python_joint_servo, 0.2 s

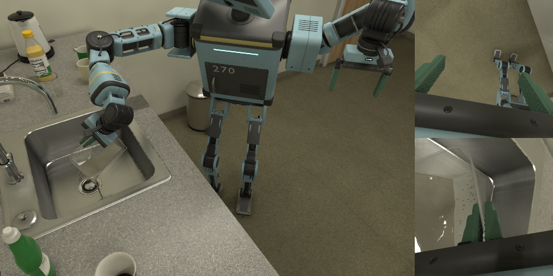R joints 122 49 -114 92 -125 99 -129, 560 -464 209, 12 -73 -67, -15 -68 71, 5. L joints 14 130 28 100 132 -95 26, 407 383 481, 0 0 -100, 0 -100 0, 110. Torso joints 430. Camera 1213 153 965, -71 -18 -68, -24 97 0
right.servo_j([2.129, 0.850, -1.996, 1.610, -2.175, 1.731, -2.259])
right.gripper.move(0.005)
left.servo_j([0.240, 2.275, 0.497, 1.744, 2.297, -1.658, 0.453])
left.gripper.move(0.110)
torso.move(0.430)

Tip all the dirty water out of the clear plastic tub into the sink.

right.servo_j([2.137, 0.814, -2.037, 1.602, -2.225, 1.738, -2.338])
right.gripper.move(0.000)
